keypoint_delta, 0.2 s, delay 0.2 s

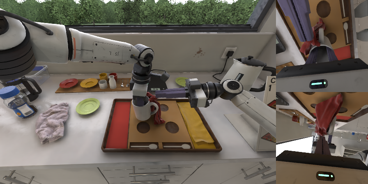R 88 301 357, -96 22 16, -16 0 -99, 1. L 15 388 346, 1 100 0, -16 0 -99, 36. Base. Head -3 39. Camera 466, 0 63 78, 100 0 0

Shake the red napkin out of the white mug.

R504499501499500498500500507 L497500499495500468506500533 B500500500
